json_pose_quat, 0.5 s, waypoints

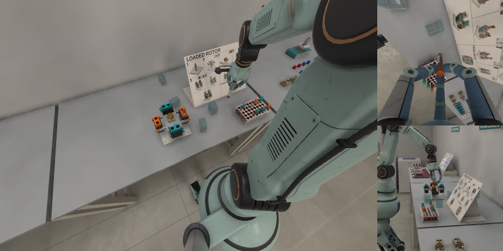R 368 -213 225, 14 -15 -98, 58 -79 20, 10, tips 0 -13 146, 12 7 146, -11 7 146. Base. Camera 32 182 665, 45 -21 -87, -42 -91 0
{"arm": {"position": [0.368, -0.213, 0.225], "rotation": [0.091, 0.945, 0.311, 0.043], "gripper": 0.010, "thumb": [0.000, -0.013, 0.146], "index": [0.012, 0.007, 0.146], "middle": [-0.011, 0.007, 0.146]}, "base": [0.000, 0.000, 0.000]}

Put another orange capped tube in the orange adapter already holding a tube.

{"arm": {"position": [0.402, -0.028, 0.252], "rotation": [0.026, 0.935, 0.354, 0.012], "gripper": 0.000, "thumb": [0.000, -0.001, 0.140], "index": [-0.002, -0.001, 0.138], "middle": [0.005, -0.003, 0.136]}}
